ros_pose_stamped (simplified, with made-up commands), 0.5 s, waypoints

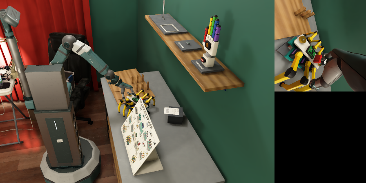R -96 -575 159, -49 -19 -85, 35 -94 1, 49, tips 15 8 125, 15 101 125, 7 44 74. Base. Camera -1552 -529 1258, 81 -6 -58, -7 -100 0
pose: {position: {x: -0.0959, y: -0.5748, z: 0.1586}, orientation: {x: 0.947, y: 0.171, z: -0.266, w: 0.051}}
gripper: {position: 0.0495}
thumb: {thumb_x: 0.0151, thumb_y: 0.0080, thumb_z: 0.1245}
index: {index_x: 0.0150, index_y: 0.1010, index_z: 0.1252}
middle: {middle_x: 0.0066, middle_y: 0.0440, middle_z: 0.0740}
base: {forward: 0.0000, left: 0.0000, turn_left: 0.000}

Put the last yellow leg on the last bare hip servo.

pose: {position: {x: -0.0920, y: -0.5812, z: 0.1603}, orientation: {x: 0.984, y: 0.063, z: -0.165, w: 0.034}}
gripper: {position: 0.0439}
thumb: {thumb_x: 0.0152, thumb_y: 0.0132, thumb_z: 0.1245}
index: {index_x: 0.0150, index_y: 0.1020, index_z: 0.1252}
middle: {middle_x: 0.0066, middle_y: 0.0440, middle_z: 0.0741}
base: {forward: 0.0001, left: 0.0000, turn_left: 0.000}
